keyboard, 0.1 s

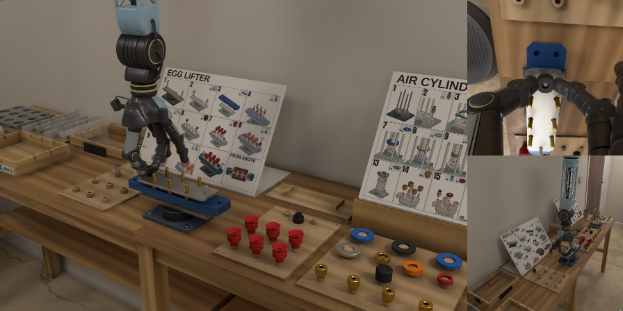R -207 486 1183, -1 100 1, 57 0 82, 17, tips 0 -21 175, 30 99 175, 0 20 177, -30 97 176. Base. Camera 1381, 0 36 93, 100 1 0

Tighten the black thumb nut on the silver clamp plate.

> e1 x15
